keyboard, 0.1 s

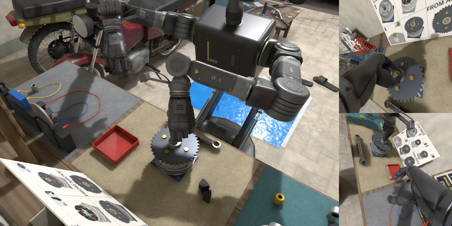R -171 524 746, 0 100 0, 15 0 -99, 57, tips 15 11 124, 24 83 126, 6 83 125, -10 40 66, -21 39 60. L 16 588 483, 0 100 0, -3 0 100, 6, tips 14 -31 124, 16 -60 125, 7 -44 68, -10 -40 60, -21 -40 55. Base. Camera 713, 0 70 71, 100 0 0

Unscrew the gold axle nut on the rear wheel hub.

L> q6 x6 middle 0 0 -1 little 0 -1 -1
